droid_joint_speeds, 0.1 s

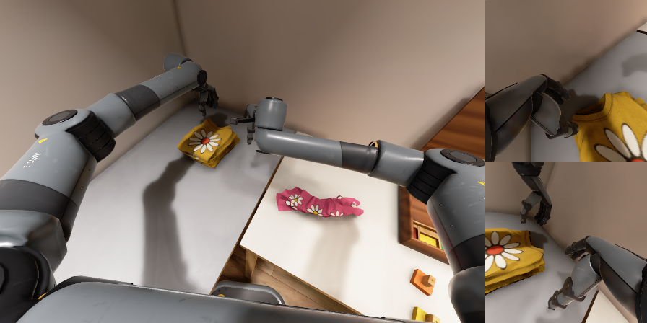R joints 65 40 -74 102 26 -62 84, 638 39 929, 18 17 -97, 97 12 20, 94, tips 17 -8 123, 29 102 125, 6 102 125, -18 102 121. L joints 68 44 -61 60 75 -56 9, 765 221 910, -8 2 -100, -93 34 8, 50, tips 17 -13 123, 27 -80 124, 6 -80 125, -16 -80 121. Torso joints 623. Base. Camera 126 8 1371, 62 7 -78, 11 -99 0

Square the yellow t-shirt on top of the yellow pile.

[0.00, 0.00, 0.00, 0.01, 0.00, 0.00, 0.00, 0.02, 0.000, 0.000, 0.000, 0.000, 0.000, 0.000, 0.000, 0.000, 0.000, 0.000, 0.000, 0.000, -0.01, 0.02, 0.00, 0.02, 0.00, 0.00, 0.00, 0.46, 0.000, 0.000, 0.000, 0.000, 0.000, 0.000, 0.000, 0.000, 0.000, 0.000, 0.000, 0.000, 0.000, 0.000, 0.000, 0.00]
